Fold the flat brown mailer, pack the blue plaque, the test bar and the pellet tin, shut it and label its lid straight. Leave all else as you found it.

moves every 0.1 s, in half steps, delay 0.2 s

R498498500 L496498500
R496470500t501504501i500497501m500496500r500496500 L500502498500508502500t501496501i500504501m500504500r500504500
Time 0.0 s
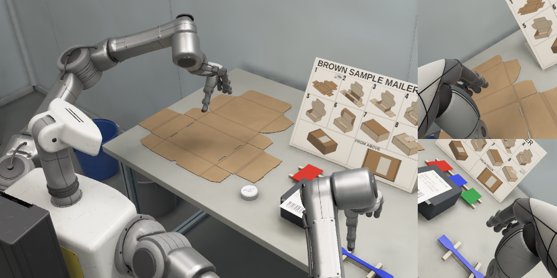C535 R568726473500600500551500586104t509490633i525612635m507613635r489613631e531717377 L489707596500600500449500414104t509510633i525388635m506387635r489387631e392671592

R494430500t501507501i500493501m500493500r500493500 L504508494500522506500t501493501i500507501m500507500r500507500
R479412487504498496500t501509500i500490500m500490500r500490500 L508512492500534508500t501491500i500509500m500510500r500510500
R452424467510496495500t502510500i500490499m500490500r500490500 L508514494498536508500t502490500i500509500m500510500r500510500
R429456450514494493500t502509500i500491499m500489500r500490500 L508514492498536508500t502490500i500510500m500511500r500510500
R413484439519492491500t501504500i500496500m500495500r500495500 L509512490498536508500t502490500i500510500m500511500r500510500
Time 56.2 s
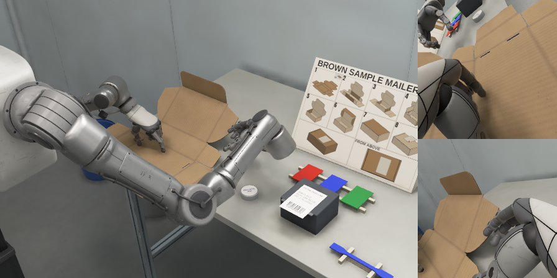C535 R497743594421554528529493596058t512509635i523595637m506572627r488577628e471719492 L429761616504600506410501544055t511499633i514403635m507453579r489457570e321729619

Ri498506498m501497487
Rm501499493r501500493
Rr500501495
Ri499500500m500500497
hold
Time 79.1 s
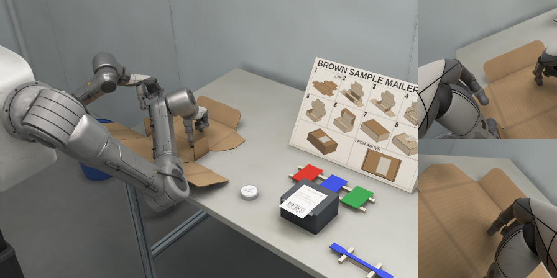C535 R467761628500600500535500594052t511504634i516597635m507547575r489544567e453726518 L433740648525596486433507426012t516469622i518429624m507453580r490456572e329733611

R500498496m500500502e498484500 L500480500e496480506
R500478496m500500503r500500502e498468500 L500464498e500466504
R500458496i500499500e500456502 L500450496e502456502
R498444496t500499500i500502500m500500504r500499504e502450504 L498444496e502452502
R498448496i500502500e502452504 L496450498e502454502
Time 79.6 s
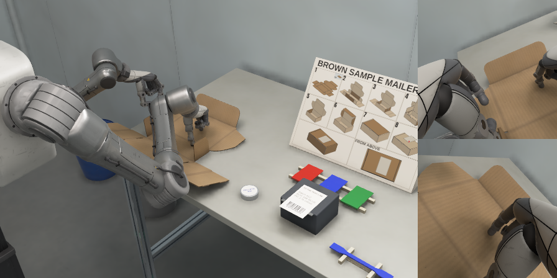C535 R468758628500600499535501594051t511505634i516597635m507547577r489544568e453723518 L433735648525596485433507426012t516469622i518429624m507453580r490456572e328730612

R498460498e500456504 L498462498e500458498
R500480500t500499500e498470502 Le498472498
L500494498
hold
hold
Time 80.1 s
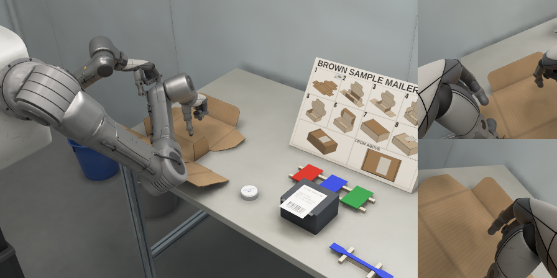C535 R468749628500600499535501594052t511504634i516598635m507547580r489543572e453712517 L433726648525596485433507426012t516469622i518429624m507453580r490456572e328719612

hold
hold
B493501500
B478503499
B463505498
B453507498
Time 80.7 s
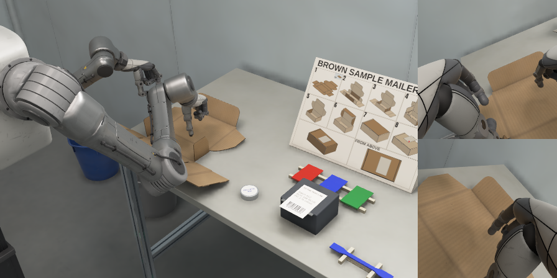C535 R467749627500600499535501594053t511504634i516598635m507547580r489543572e452712517 L432726648525596485433506426012t516469622i518429624m507453580r490456572e327719611

B452507498
B459506498
B474503499
hold
hold
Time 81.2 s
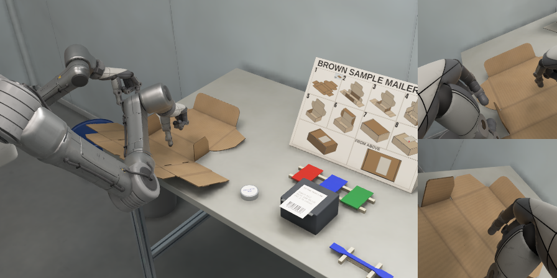C535 R450748612501600500536500593053t511504634i516599635m507547580r489543572e435713503 L415725632526596486432507427012t516469622i518429624m507453580r490456572e311719598

hold
hold
hold
hold
hold
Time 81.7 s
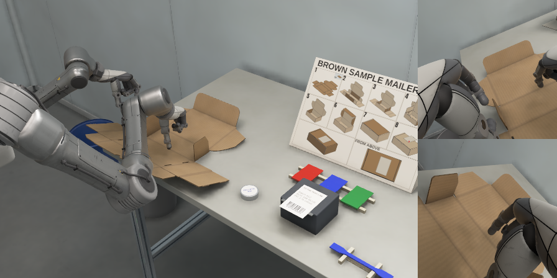C535 R450749611500600499536501593053t511504634i516599635m507547580r489543572e433713501 L415726632525596485432506427012t516469622i518429624m507453580r490456572e309719596

hold
hold
hold
R498452496 L503500490504514500500t500502500i500498500
R494412494502500500500t500502500i500498500 L509506486508528502500
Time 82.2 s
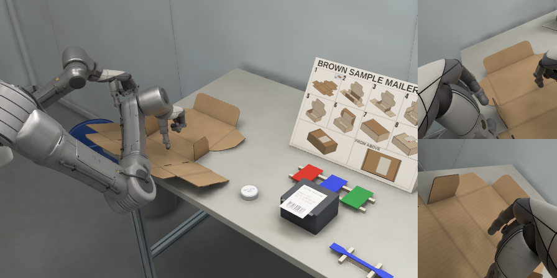C535 R449749611500600499536501593053t511504634i516599635m507547580r489543572e433712501 L415726632525596485432507427012t516469622i518429624m507453580r490456572e309719596

R475406475508496498500t500504500i500496500 L513508485510536505500t499505500i499495500
R451436449512494497500t500510500i500491500m500500498r500501498 L513510487510536505500t500502500i500499500
R434468426516492495500t500502500i500498500m499500500r501500500 L513508485510536503500t499504500i499496500
R426492416520492495500t501503496i500497496m500500501 L511508483510534503500t500502500i500499500
R421504412522492495500t501502495i500497495m500500501r500500501 L513508483510536503500t499505500i499495500
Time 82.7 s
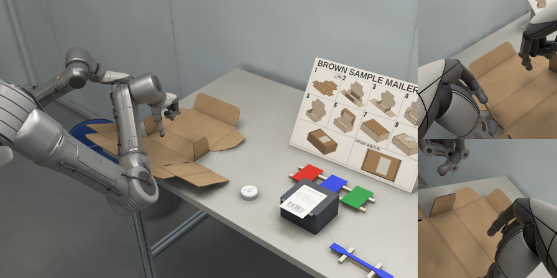C535 R445733607502600505534495594046t512508634i516594635m507547580r489543571e435713497 L417728629519597486417508444018t516473622i517425624m507453581r490456572e308716602

R423508412520492495500t501503495i500496495 L513508485510536503500t500502500i500499500
R423510414520490493500t501504495i500496495e450530387 L513508483510536503500t499504500i499496500
R423510414520490493500t500506499i500495499m500500499r500500499e444522383 L511508483510534503500t500501500i500499500
R421510412522490495500t501514498i501487498m500500497r500500497e434514378 L511510483510534503500t499504501i499496500
R424508416520490495500t500501498i500499497m500500501r500499500 L511510485510536503500t500501500i500499499
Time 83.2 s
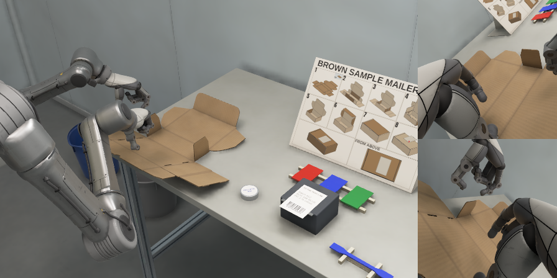C535 R426733586507597523526476593037t513514628i516587629m507547580r489544571e422724470 L420731626513599490404510474024t515477622i517421624m507453581r490456572e307711609

R451504445512494497500t500499496i500501495m500500501r500500501 L513508483508536502500t499504502i500496502
R479502477t500496496 L513510485508536502500t500501500i500499500
Rt500503500i501496499m500500499r500501500 L513514487510534503500t499504503i500496503
R498500500500500502500t501513499i502487497m500500497r500500497 L513514487510534505500t500503502i500498502
R498498498t500500499i499501500m500500501r500500501 L511514483510536505500t499505504i500495505
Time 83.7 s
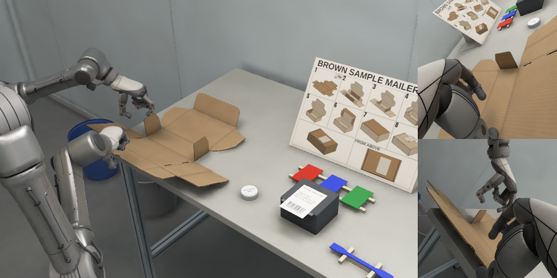C535 R412734571509593536520463591030t514519623i517582624m507547580r489544571e409726448 L423734622507600497401508509030t514481623i516417624m507453581r490456572e311704617

Rm500500501r500500501 L511514483510536503500t499504503i500499501
L511520483510534503500t499504503i500496503
L511532485508532502500i500499500
L509556488506526502500t499503503i500496504
L504574494504518502500t499505505i500497505
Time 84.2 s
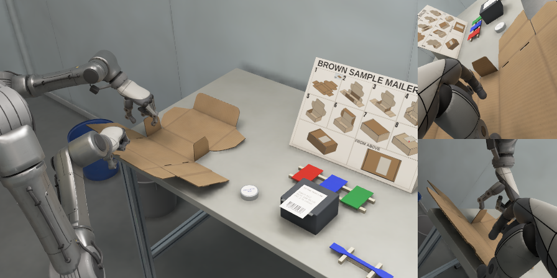C535 R412735571508593536520463591028t515520622i516582624m507547580r489544571e409726447 L426739618504600503407503537038t513487628i516412629m507453581r490456572e316699621

L500562496t498508504i500492505
L498540496
L498526498i500496501
R498504498 L498526498
R498532500 L498528498
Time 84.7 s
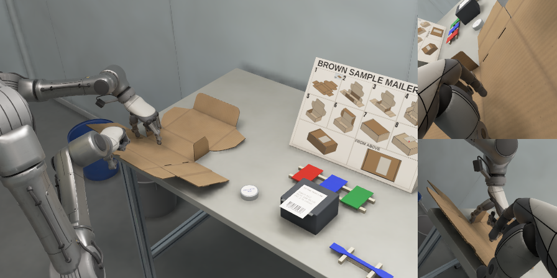C535 R412735571508593536520463591029t515519622i516582624m507547580r489544571e409726447 L428753617503600506413500550052t511496634i516402635m507453581r490456572e319701619

R500562500 L498528498
R498576500 L498518498
R498580498 L498512498
R498578496 L498508498
R500576496 L498510500
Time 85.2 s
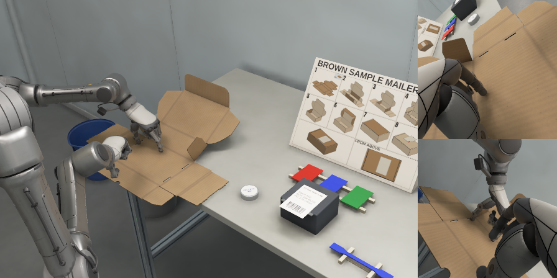C535 R412745571508593536520463591029t515519622i516582624m507547580r489544571e405726445 L428760617503600506413500549053t511497634i516401636m507453581r490456572e320703617

R500558498 L500512500
R500544498 L500516498
R500532500
R502528502 L498516500
R509518513 Li501498500
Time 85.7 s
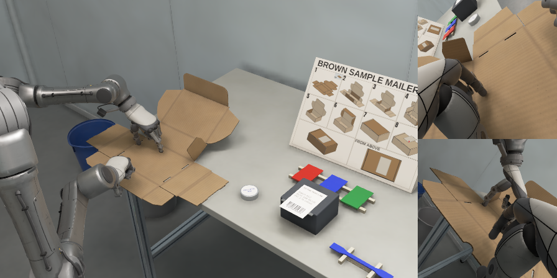C535 R412762571508593536520463591029t515519622i516582624m507547580r489544571e399727443 L428761617505600506413501549054t511498634i516403636m507453581r490456572e320703616

R521506523 Lt500498501
R526500529 Li501497500
R525494527500502500500e531502528
R519472521496510502500e511504527 Lt501497500
R515446513492522502500e486508531 Lt500499500i501499500
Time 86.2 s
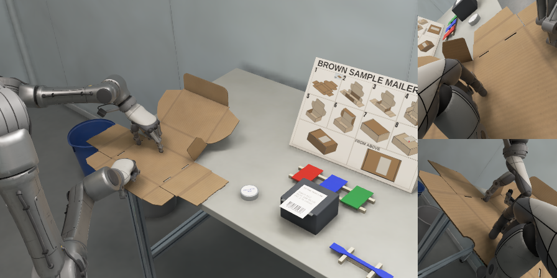C535 R415766575508593536520463591029t515519622i516582624m507547580r489544571e400728447 L428761617504600506413501549054t511498634i516403636m507453581r490456572e320703616

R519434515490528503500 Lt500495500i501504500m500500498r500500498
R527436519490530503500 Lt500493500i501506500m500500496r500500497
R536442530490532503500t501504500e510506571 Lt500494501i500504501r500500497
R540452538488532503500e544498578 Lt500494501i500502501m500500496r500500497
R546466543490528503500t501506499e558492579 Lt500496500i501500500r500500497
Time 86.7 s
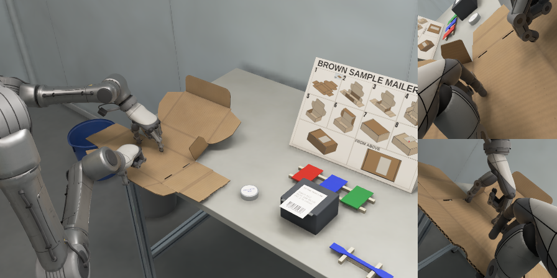C535 R421755579511595529537469588033t514515623i516582624m507547580r489544571e399730456 L429760617504600507413500549053t511498634i516404635m507453578r490456570e321702616

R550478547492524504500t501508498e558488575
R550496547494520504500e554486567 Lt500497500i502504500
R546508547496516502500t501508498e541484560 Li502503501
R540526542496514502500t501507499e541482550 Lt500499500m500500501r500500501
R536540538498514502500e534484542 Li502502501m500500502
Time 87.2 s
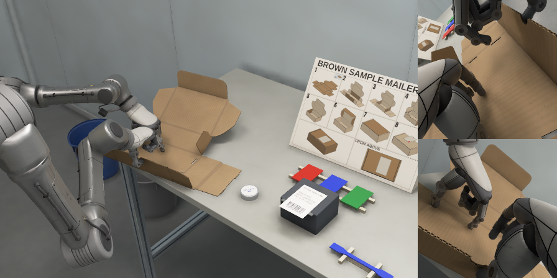C535 R432750589513597519557477579031t514517622i516582624m507547580r489544571e411728474 L429761617504600506413500549052t511495634i514401635m507453575r490456566e320703616

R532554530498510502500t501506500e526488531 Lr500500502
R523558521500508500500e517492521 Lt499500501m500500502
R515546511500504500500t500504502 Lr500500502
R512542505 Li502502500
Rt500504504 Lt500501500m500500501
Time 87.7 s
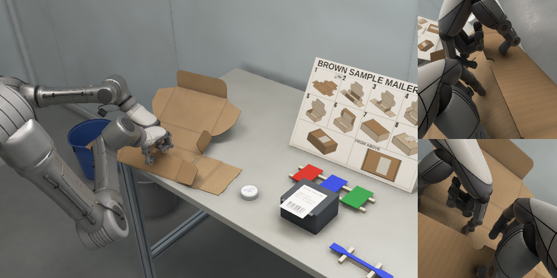C535 R440757597513598516566479573028t515520619i516582624m507547580r489544571e419724484 L428761617504600507413500549052t511495634i515401635m507453577r490456568e320703616

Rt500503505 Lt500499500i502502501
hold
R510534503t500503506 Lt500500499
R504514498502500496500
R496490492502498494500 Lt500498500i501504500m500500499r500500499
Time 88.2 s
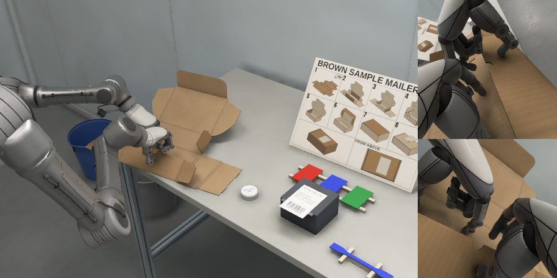C535 R440757598512598515565481573028t515520619i516582624m507547580r489544571e419724485 L428761617504600507413500549051t511495634i515401635m507453578r490456569e321703616

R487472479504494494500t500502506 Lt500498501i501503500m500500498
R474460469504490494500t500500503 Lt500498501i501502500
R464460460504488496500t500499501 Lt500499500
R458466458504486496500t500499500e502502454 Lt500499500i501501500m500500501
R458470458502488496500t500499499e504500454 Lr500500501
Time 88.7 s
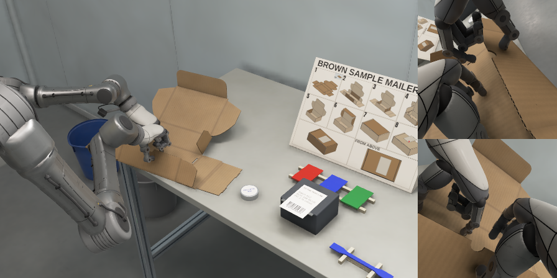C535 R438752594513598517562479576027t515521626i516582624m507547580r489544571e419725480 L428761617504600506413501549052t511496634i516402635m507453576r490456568e320703616

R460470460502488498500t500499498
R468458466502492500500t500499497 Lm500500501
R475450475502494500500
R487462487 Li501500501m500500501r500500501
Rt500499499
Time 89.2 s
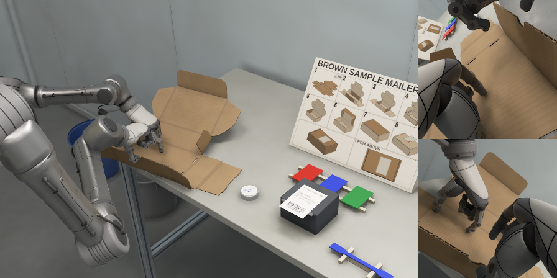C535 R427741584513597521553475581028t515520623i516582624m507547580r489544571e420725470 L428761617504600506413501549053t511496634i516402635m507453578r490456569e320703616

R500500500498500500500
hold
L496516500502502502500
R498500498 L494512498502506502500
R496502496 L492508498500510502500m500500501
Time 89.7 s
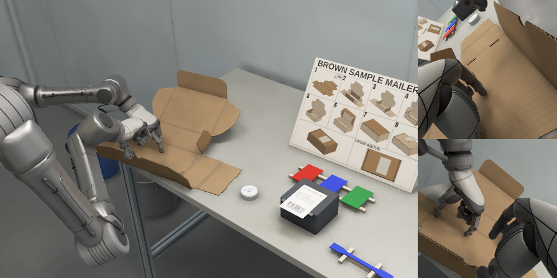C535 R426738583514597521553475581029t514519622i516582624m507547580r489544571e420725470 L428761617504600506413501549052t511496634i516402635m507453578r490456570e320703616

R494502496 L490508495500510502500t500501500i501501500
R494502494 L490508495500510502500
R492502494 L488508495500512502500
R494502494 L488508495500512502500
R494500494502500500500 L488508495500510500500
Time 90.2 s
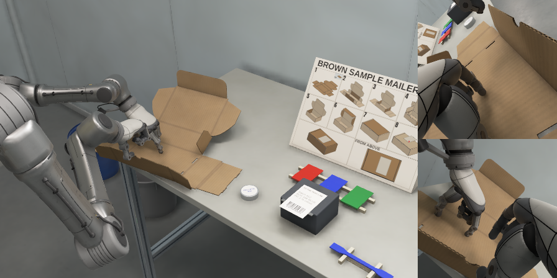C535 R426738582514597521553475581029t514519622i516582624m507547580r489544571e419725469 L427761616504600506416500554052t511495634i515400635m507453579r490456570e320702617

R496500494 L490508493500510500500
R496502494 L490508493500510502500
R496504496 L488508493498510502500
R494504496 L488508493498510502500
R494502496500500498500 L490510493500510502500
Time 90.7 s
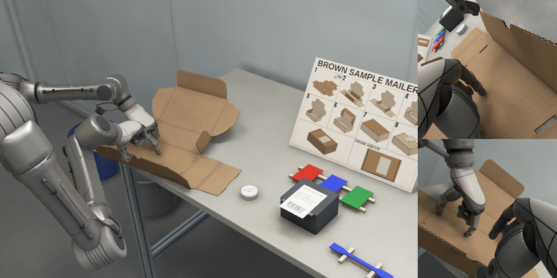C535 R425739581514597522552474581030t514519622i516582624m507547580r489544571e418725467 L426761615505600506421500562051t511494634i515401635m507453579r490456570e320701619

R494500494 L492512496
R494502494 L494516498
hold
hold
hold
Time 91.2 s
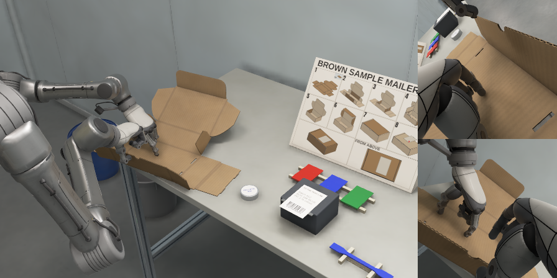C535 R423739580514597522552474581030t514519622i516582624m507547580r489544571e417726466 L425761614505600506425500566051t511495634i514401635m507453579r490456570e320700619

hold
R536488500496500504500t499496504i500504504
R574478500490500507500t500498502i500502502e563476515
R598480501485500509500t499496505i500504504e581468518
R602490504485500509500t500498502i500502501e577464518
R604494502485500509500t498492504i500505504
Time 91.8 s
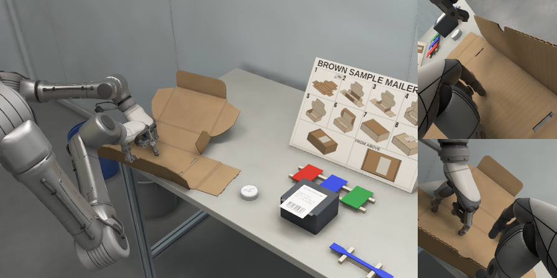C535 R430738579512598519553478582034t514516625i516585627m507547580r489544571e423724467 L425761614505600506425500566051t511495634i514401635m507453579r490456570e320700619

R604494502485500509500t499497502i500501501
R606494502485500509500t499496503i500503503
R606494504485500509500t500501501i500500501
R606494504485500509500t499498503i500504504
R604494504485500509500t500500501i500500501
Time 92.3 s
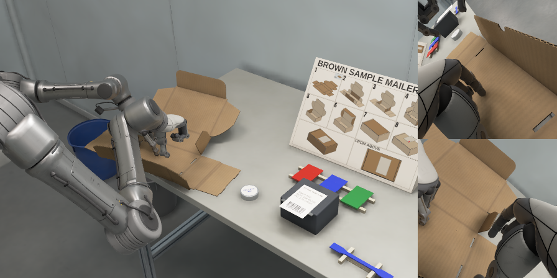C535 R457737580503600505554494584041t512510630i516590630m507547580r489544571e441714471 L425761614505600506425500566052t511495634i514401635m507453579r490456570e320700619

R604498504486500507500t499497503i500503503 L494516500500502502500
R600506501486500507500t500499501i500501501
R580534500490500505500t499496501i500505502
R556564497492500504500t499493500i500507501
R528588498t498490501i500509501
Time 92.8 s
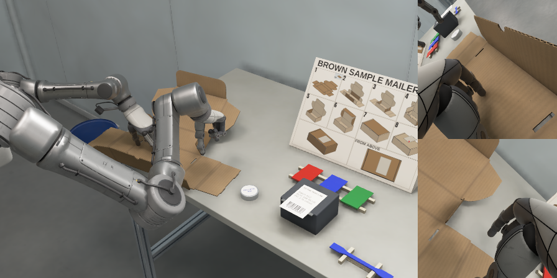C535 R483737580494600492553510584046t512508633i516594634m507547580r489544571e455702478 L425761614505600506425500566052t511495634i514401635m507453579r490456570e320700619

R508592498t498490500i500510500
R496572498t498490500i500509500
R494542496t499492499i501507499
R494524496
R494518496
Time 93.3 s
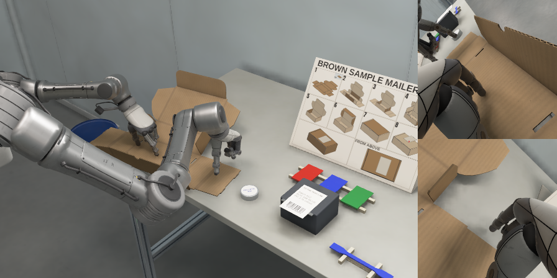C535 R491756579492599488553515584067t509494634i516609635m507547580r489544571e453703481 L425761614505600506425500566052t511495634i514401635m507453579r490456570e320700619

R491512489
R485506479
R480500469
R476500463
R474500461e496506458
